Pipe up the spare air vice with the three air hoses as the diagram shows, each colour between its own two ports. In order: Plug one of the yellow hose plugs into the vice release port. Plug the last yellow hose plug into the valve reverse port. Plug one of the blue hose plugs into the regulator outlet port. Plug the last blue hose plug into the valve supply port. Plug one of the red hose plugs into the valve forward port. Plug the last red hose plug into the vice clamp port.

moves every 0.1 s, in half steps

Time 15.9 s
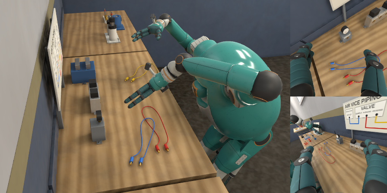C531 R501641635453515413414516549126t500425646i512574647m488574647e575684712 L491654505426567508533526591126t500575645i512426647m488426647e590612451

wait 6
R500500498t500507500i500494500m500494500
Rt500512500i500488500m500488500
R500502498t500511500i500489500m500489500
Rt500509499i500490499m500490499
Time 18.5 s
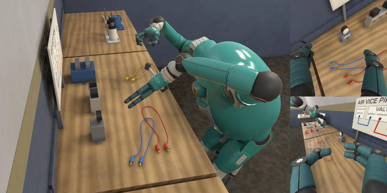C531 R498646625466520408406493534027t500475630i512520631m488520631e564685711 L491654505426567508533526591126t500575645i512426647m488426647e590612450

R490522459519478526500t500506498i500496498m500496498e453494492
R490526457521476528500t500502499i500498499m500498499e449492491
R492528455523474528500t500505498i500496499m500496499e443488489
R494528452523470532500t500501501i500502501m500502501e441484487
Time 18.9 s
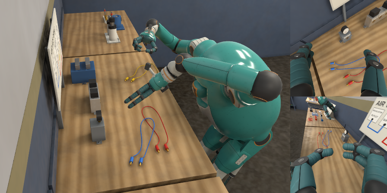C531 R497652615478529407406469513019t500480628i512517629m488517629e553683709 L491654505426567508533526591126t500575645i512426647m488426647e590612451

R494530454525468536500e443480487
R494534454526468538500
R494536456526466538500
R494538460528464540500
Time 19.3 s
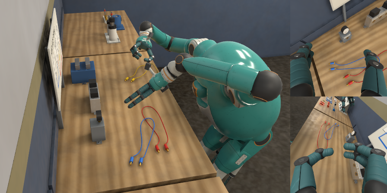C531 R496659606490541409416447486022t500480629i512519630m488519630e541678706 L491654505426567508533526591126t500575645i512426647m488426647e590612451

R495540464528464544500
R493542471528462544500e454460484
R490542479530460541500e456452484
R487542487530460541500e462450485
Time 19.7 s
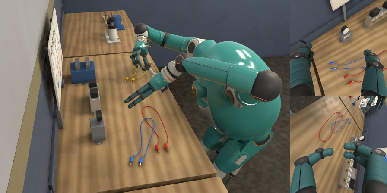C531 R494668600500558419445432451022t500480629i512519630m488519630e530669703 L491654505426567508533526591126t500575645i512426647m488426647e590612451

R486542495530460543500e471450489
R482540504532460541500e473450488
R479536514532460539500e477446486
R478534522531458535500e483446490
